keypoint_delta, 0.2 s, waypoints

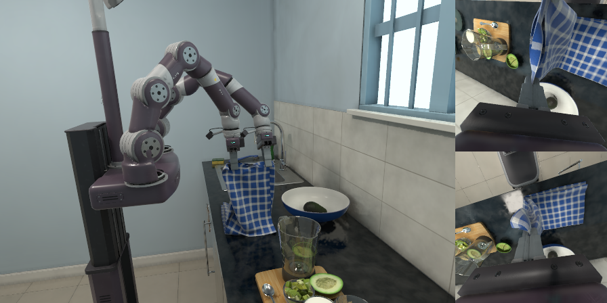R 9 322 1073, 3 100 1, -5 -1 100, 4. L 145 328 1093, 6 90 -43, -13 43 89, 4. Camera 1513, -1 24 97, 100 6 0

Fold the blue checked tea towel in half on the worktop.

R502494474501499505500500496 L503492474501498495500502503
